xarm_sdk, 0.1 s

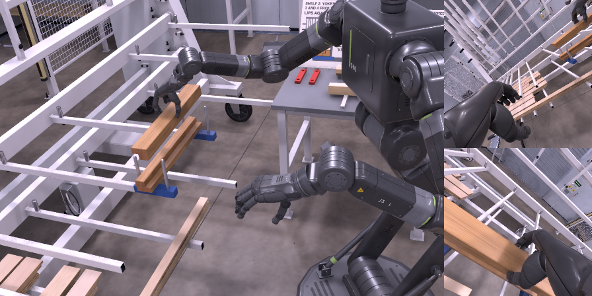R 596 -385 265, 0 1 -100, 86 -51 0, 50, tips 15 14 124, 24 79 125, 6 79 125, -10 43 56, -22 41 51. L 434 313 349, 31 -14 -94, -84 41 -34, 60, tips 15 -9 124, 21 -84 125, 4 -84 125, -12 -85 122, -27 -87 109. Base. Camera 592 1139 1076, -9 -83 -54, -98 17 -10
right.set_servo_cartesian([595.8, -385.3, 265.1, -179.9, -0.5, 59.5])
right.set_gripper_position(442)
right.move_thumb(15.2, 14.1, 124.4)
right.move_index(23.6, 79.0, 125.5)
right.move_middle(6.1, 79.0, 125.4)
right.move_ring(-9.9, 42.8, 56.2)
right.move_little(-21.7, 41.4, 50.7)
left.set_servo_cartesian([434.4, 313.3, 348.8, -160.0, 0.7, -115.9])
left.set_gripper_position(528)
left.move_thumb(15.1, -9.4, 124.3)
left.move_index(20.7, -83.9, 125.5)
left.move_middle(4.1, -84.0, 125.0)
left.move_ring(-12.4, -84.7, 121.7)
left.move_little(-27.3, -87.0, 109.4)
base.move(0.0, 0.0, 0.0)

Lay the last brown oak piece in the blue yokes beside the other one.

right.set_servo_cartesian([588.0, -386.8, 224.9, -179.9, -1.3, 59.5])
right.set_gripper_position(310)
right.move_thumb(17.2, 47.9, 115.5)
right.move_index(22.1, 61.1, 122.4)
right.move_middle(5.4, 62.3, 121.0)
right.move_ring(-10.1, 42.6, 56.0)
right.move_little(-21.4, 41.4, 50.7)
left.set_servo_cartesian([433.5, 312.7, 349.4, -160.0, 0.8, -115.9])
base.move(0.0, 0.2, 0.0)
